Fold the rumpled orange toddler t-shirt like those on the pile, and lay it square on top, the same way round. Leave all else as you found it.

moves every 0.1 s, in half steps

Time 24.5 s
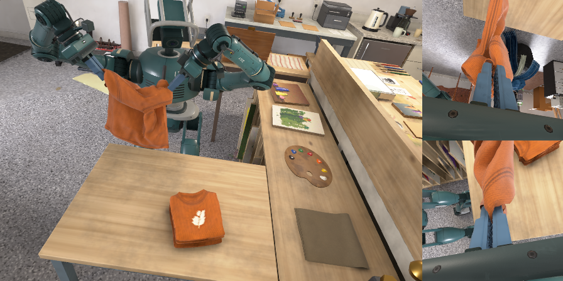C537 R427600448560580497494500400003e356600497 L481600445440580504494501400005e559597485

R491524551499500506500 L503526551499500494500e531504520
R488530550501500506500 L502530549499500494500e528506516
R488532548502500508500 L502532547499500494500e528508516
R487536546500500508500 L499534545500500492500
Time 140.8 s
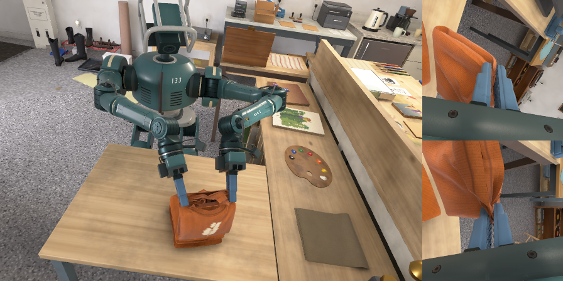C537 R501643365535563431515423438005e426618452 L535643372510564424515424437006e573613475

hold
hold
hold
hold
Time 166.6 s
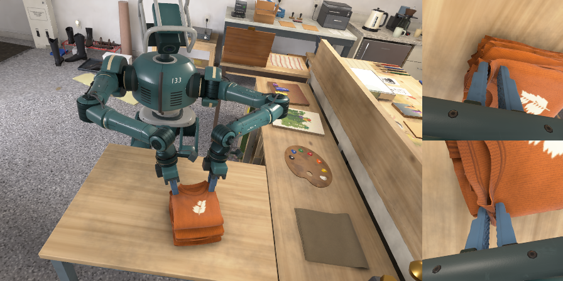C537 R491680408522597491524486404014e412628448 L523680416493599484523486404014e579622478

R496500509511500502500 L498500509511500502500
R499500513511500502513 L497502513511500502513
R497502513509500502500 L497502513509500502500
R497500515 L497500513506500501500
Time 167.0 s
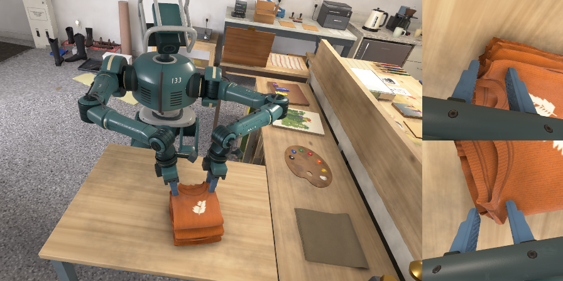C537 R490680410521598498524493403036e413628448 L523680418492599491524493403036e578622477

R497500513502500502500 L499500513
R497500513 L496500511
R497502513 L497500513
R495502515500500500504 L497500515500500500504
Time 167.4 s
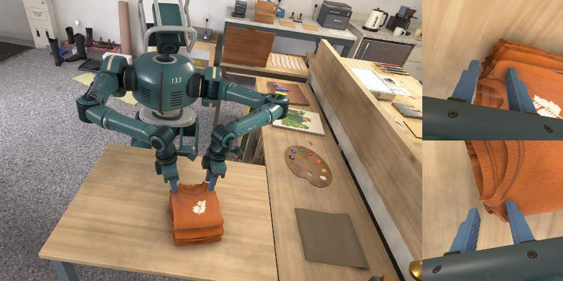C537 R490680413520598499524494403036e412628448 L522680421492599493524495403036e579622478

R494500518 L497500517
R494500520 L496500519
R494500522 L494500520
R494500522 L494500522
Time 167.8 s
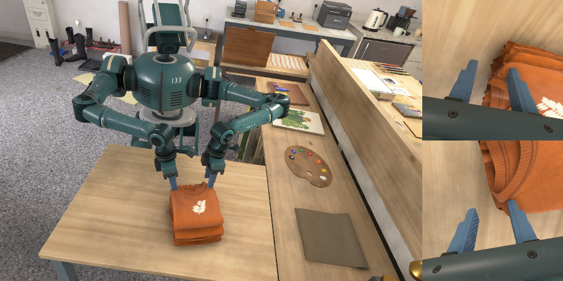C537 R488680417520598499524494403040e408628447 L521680425492599493524495403040e580622480

R494500522 L494502522
R496500521 L494500522500500500503
R496498519498500500503 L496498519498500500500
R496496519498500498504 L496496519
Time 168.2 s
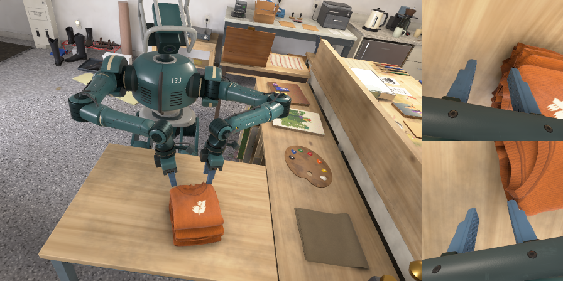C537 R488680421520598499524494403043e406628447 L520680430492599492524494403043e581622482

R496494517498500498500e486488501 L496496519498500500500
R495494515498500498500 L497494515498500498500
R497494513498500500500 L499494513496500499500
R498494511498500500500 L498494511
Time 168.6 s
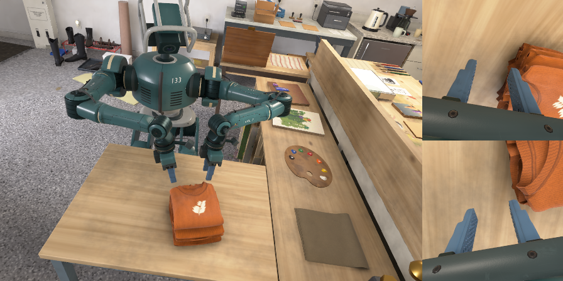C537 R487679425521598497524492403044e403626448 L519679433492599490524492403043e583622483

R499496506 L497496507
hold
hold
hold
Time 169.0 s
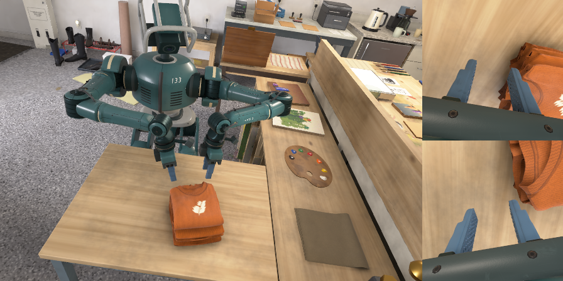C537 R487679426521598496524491403044e403625448 L519678434492599489524491403043e583622484

R496478501494500499505 L501478504494500499506
R490454502487500497514 L501454506487500499515e506478517
R486432503483500496500 L501434506483500496500
R482426502483500497523 L502428502482500494523
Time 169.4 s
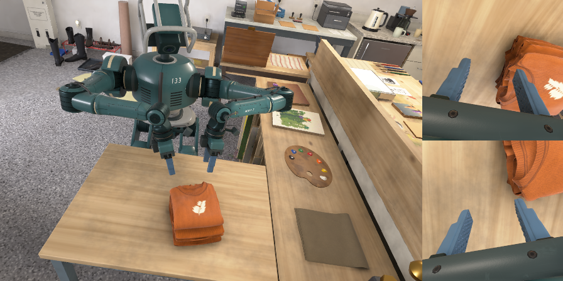C537 R484668426523596487523482404062e399620448 L519668435494598480523482404062e584619487

R475420499484500501500 L505422493486500493500
R468420495487500505530 L505420487489498494530
R463424488489502506500 L505422476490498494500
R460430484489502506525 L508428472492498493525
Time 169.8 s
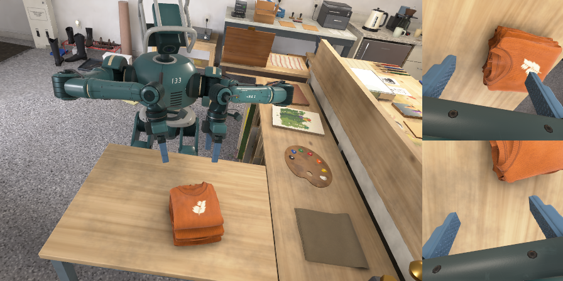C537 R478652424520595478523473406098e394611451 L520652431499596472523473407098e583613487

R459440482491502504500 L507438468494500493500e483470489
R466452485493502504500 L508452470495500495500e484472491
R479472490495502503500 L504472481495500497500
hold
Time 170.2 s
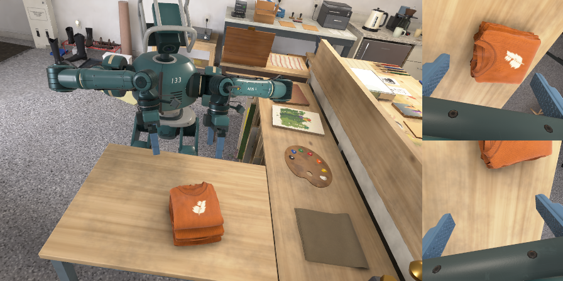C537 R472643422518595473523469408110e390605454 L521643426502595469522469408110e580608485

hold
hold
hold
hold
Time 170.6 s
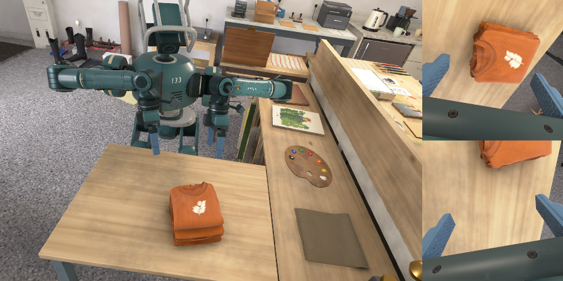C537 R472643421518595472523469408110e390605454 L521643426502595469522469408110e580608485

hold
hold
hold
hold
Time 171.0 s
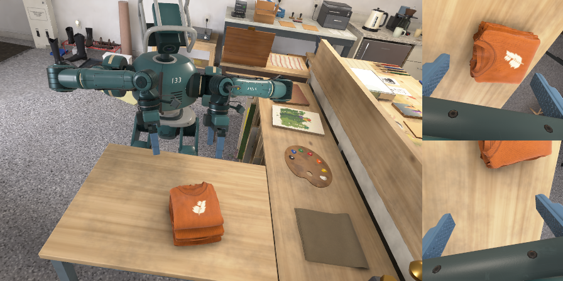C537 R472643421518595472523469408110e390605454 L521643426502595469522469408110e580608485

done
